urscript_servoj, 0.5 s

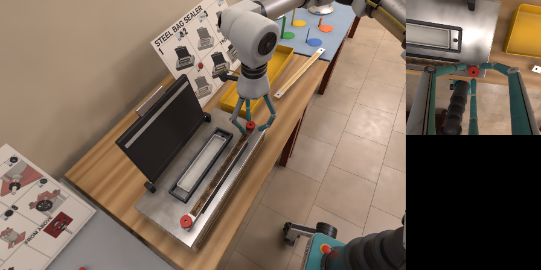R joints 113 45 -99 108 -77 90 -1, 472 -127 965, 0 0 -100, -46 -89 0, 43, tips 0 -28 199, 24 14 200, -24 14 200. Torso joints 279. Base. Camera 322 304 1532, 38 -48 -79, -87 -47 -13
servoj([1.9723, 0.7902, -1.7194, 1.8833, -1.3499, 1.5729, -0.0103])
rq_move(193)
set_thumb([0.000, -0.028, 0.199])
set_index([0.024, 0.014, 0.200])
set_middle([-0.024, 0.014, 0.200])
set_torso([0.279])
set_base([0.000, 0.000, 0.0000])

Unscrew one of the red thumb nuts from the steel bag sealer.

servoj([2.0257, 0.7801, -1.7930, 1.8794, -1.3204, 1.5352, 1.2000])
set_middle([-0.024, 0.015, 0.200])
set_torso([0.280])
set_base([0.000, 0.000, 0.0002])
